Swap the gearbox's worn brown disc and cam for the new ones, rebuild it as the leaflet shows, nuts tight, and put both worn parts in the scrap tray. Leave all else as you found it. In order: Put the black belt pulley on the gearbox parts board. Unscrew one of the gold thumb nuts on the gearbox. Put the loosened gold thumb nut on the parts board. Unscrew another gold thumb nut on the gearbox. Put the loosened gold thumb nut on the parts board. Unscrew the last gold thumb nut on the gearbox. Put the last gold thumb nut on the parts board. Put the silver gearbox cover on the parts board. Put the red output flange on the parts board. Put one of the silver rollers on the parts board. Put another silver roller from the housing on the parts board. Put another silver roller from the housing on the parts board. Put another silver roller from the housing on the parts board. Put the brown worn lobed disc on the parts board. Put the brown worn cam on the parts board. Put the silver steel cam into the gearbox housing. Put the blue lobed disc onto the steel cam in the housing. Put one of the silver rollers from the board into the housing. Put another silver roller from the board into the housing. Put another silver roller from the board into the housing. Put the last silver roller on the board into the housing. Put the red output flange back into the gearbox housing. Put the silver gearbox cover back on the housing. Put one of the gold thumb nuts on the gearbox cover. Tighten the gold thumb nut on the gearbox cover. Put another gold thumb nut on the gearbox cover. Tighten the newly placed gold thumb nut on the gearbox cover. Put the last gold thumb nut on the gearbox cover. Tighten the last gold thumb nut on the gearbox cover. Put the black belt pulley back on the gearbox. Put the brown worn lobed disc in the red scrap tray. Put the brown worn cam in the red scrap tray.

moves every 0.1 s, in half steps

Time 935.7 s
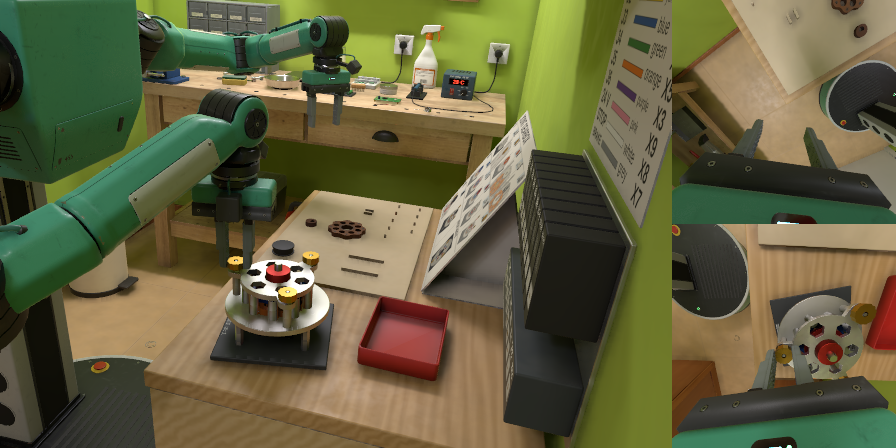C523 R468596431500600499599500488024e411572364 L499580586500600500415500447060e439550652

hold
hold
R497498499500500500515
R497498499500500500513
hold
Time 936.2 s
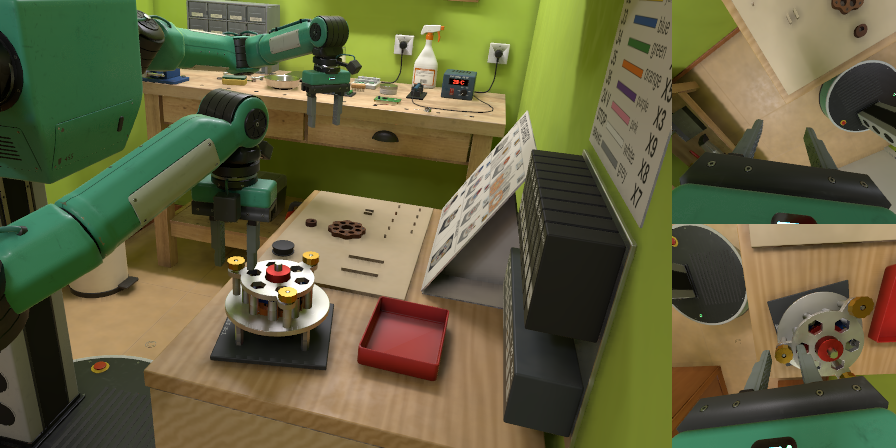C523 R468596431500600499599500484036e411572364 L499580586500600500415500447060e439550652

hold
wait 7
R498500501500486500500
R498500501500462500500
R497498499500444500500
R497498499500436500500
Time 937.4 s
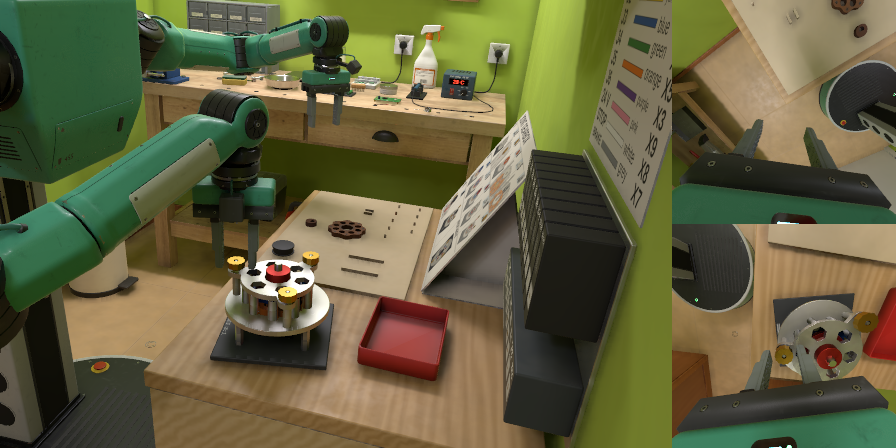C523 R468597431500600499600500508036e411571364 L499580586500600500415500447060e439550652

R497498499500436500500
R497498499500438500500
R499498498500438500500
R500498500502436499500
R498498501501436497500
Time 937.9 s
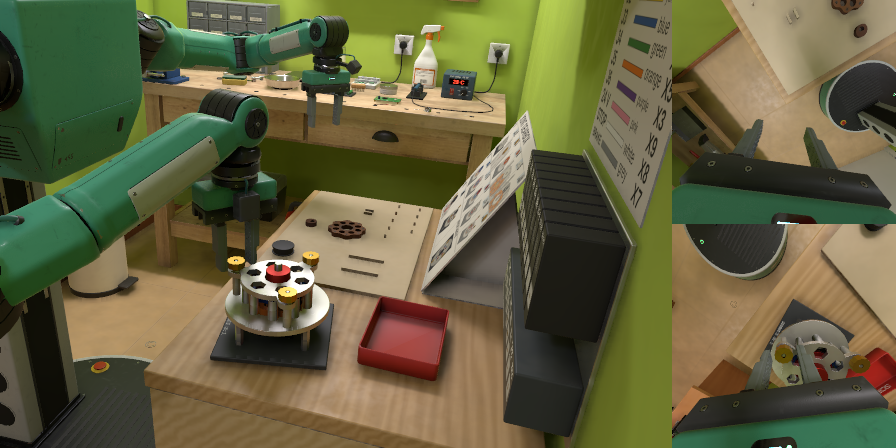C523 R468596431501600499579500562036e411568363 L499580586500600500415500447060e439550652

R497500499499436498500
R497500499500438500500
R498498501500438500500
R498498501500436500500
R497498499500436500500
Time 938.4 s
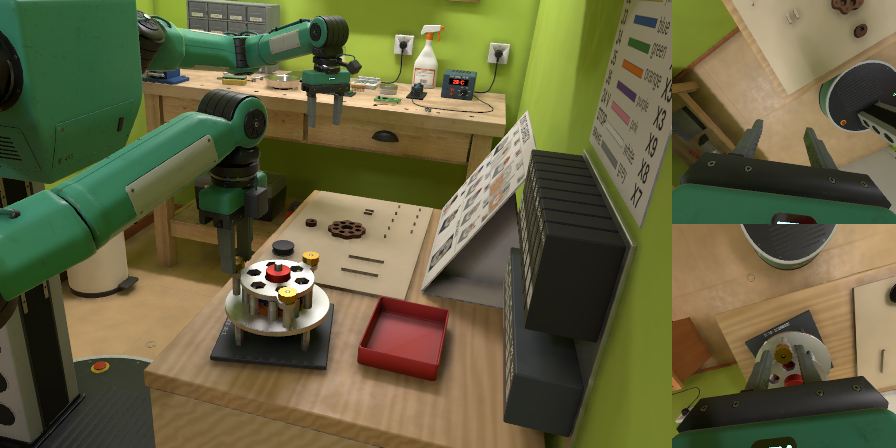C523 R468596432501600500531500595036e411566362 L499580586500600500415500447060e439550652

R497498499500438500500
R497498499500438500500
R497500499500436500500
R497500499500436500500
R497498499499438498500
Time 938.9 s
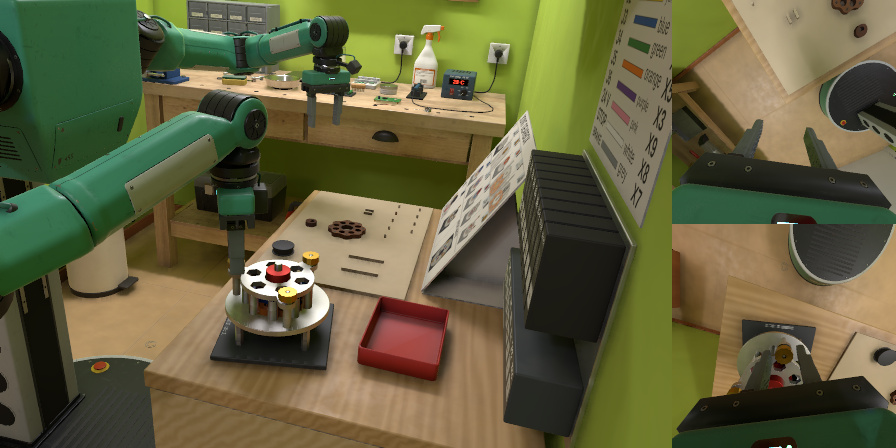C523 R468597431501600500474500597036e411564361 L499580586500600500415500447060e439550652

R497498499499438498500
R497498499500436500500
R498498501500436500500
R500498500500438500500
R498498501500438500500
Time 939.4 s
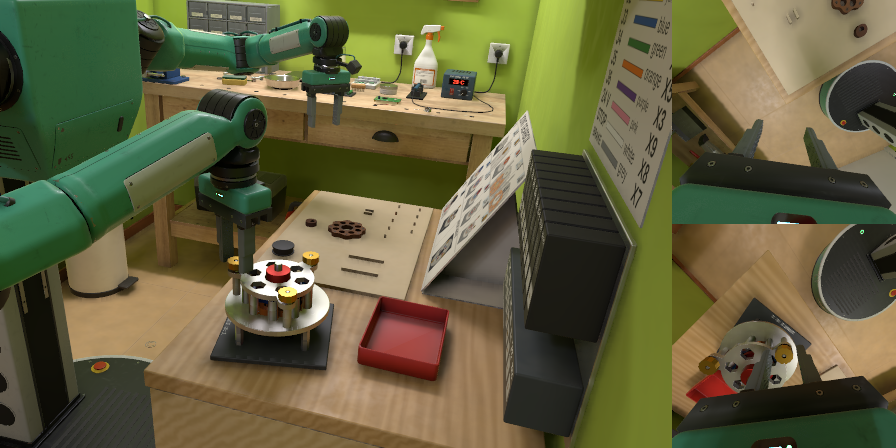C523 R468596431501600500425500567036e411562360 L499580586500600500415500447060e439550652

R497498499500438500500
R497500499500436500500
R497500499500436500500
R497498499500450500500
hold
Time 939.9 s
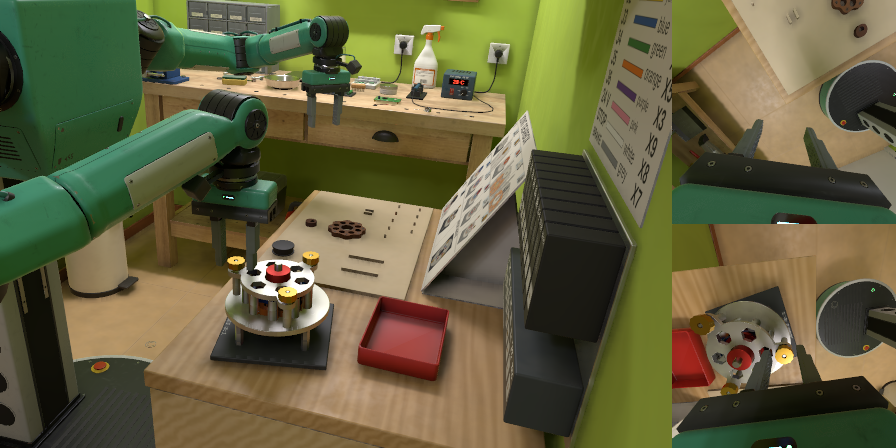C523 R468597431501600501402500521036e411561360 L499580586500600500415500447060e439550652

R497498499500494500500
hold
hold
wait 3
R498500501500500500496
hold
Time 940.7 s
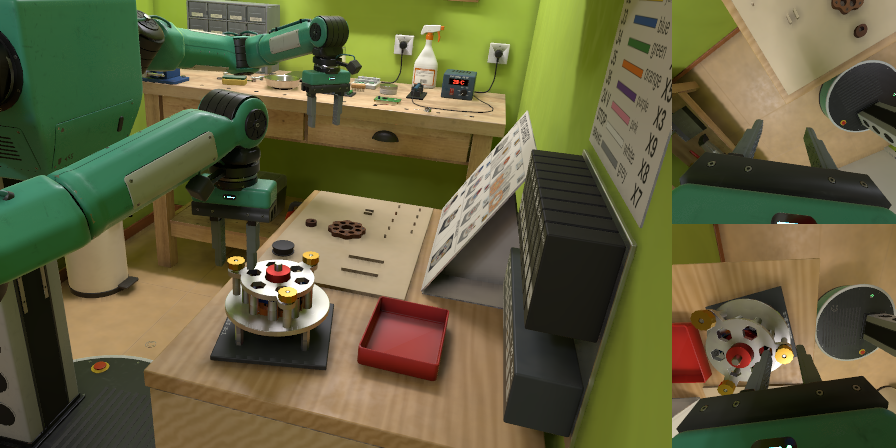C523 R468596431500600501401500515033e411561360 L499580586500600500415500447060e439550652

R497498499500500500496
R497498499
R497498499502500499496
hold
R497498499500500500496
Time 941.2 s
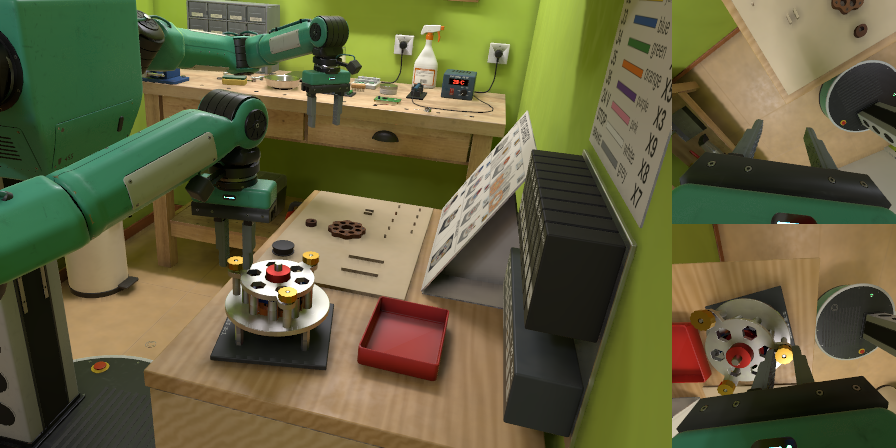C523 R468596431500600501401500515025e410561360 L499580586500600500415500447060e439550652

hold
R498500501500500500496
hold
hold
R498498501500500500505
hold
hold
hold
R497498499
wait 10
R497498499500518500500
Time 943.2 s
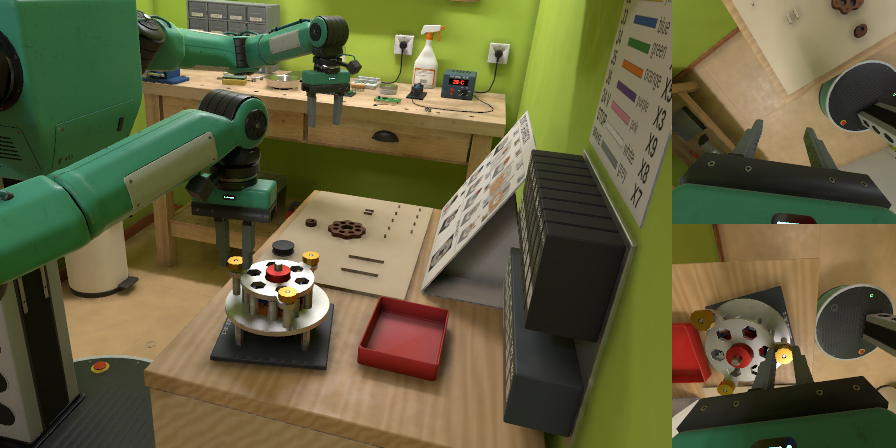C523 R468596431500600501401500515023e411561360 L499580586500600500415500447060e439550652

R497498499500550500500
R497498499500574500500
R497498499500582500500
R497498499500582500500
R497498499500580500500
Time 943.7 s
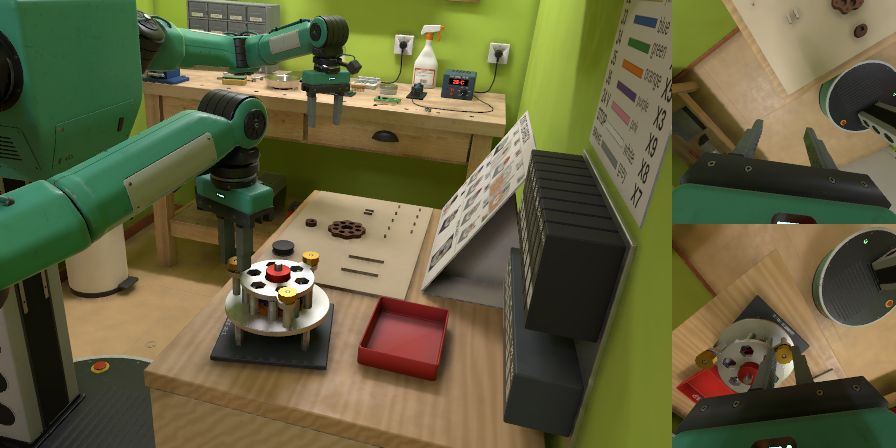C523 R468596431501600501428500569023e410563360 L499580586500600500415500447060e439550652

R497498499500580500500
R498498501500582500500
R497498499500582500500
R497498499502582499500
R497498499502582499500
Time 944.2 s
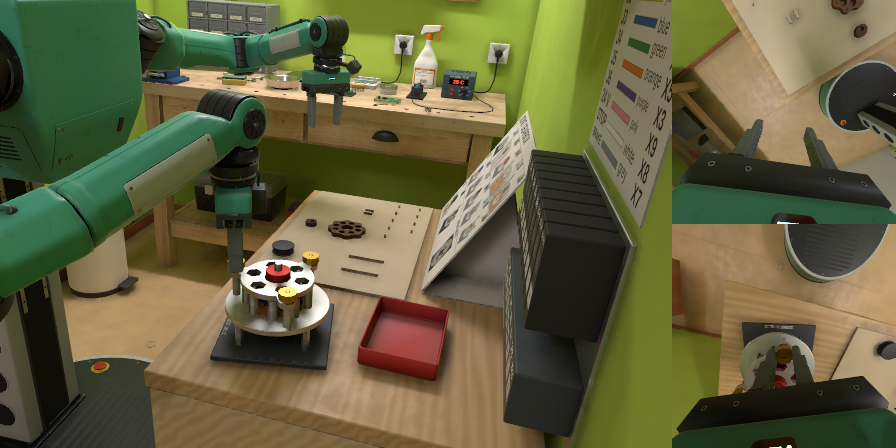C523 R468596431501600500494500600024e410565361 L499580586500600500415500447060e439550652

R498498501500582500500
R498498501500582500500
R498498501500582500500
R497498499502580499500
R497498499502580499500
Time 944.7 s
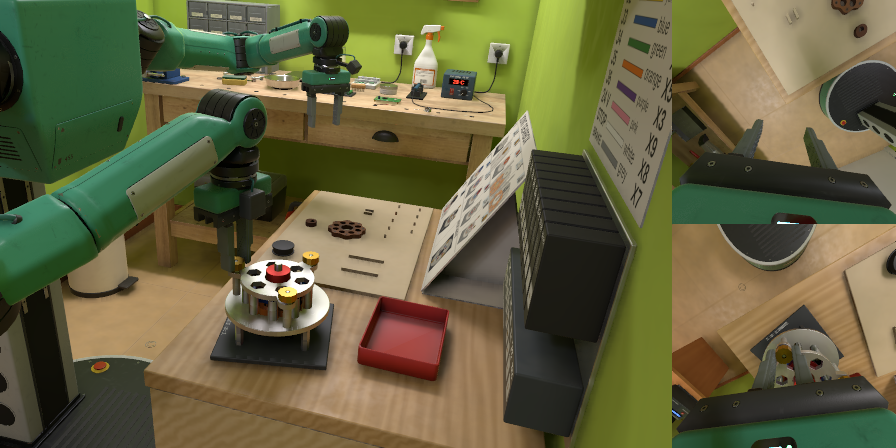C523 R468596431501600499563500577024e411568363 L499580586500600500415500447060e439550652

R497498499500582500500
R497498499500582500500
R497498499500582500500
R497498499500582500500
R497498499500582500500
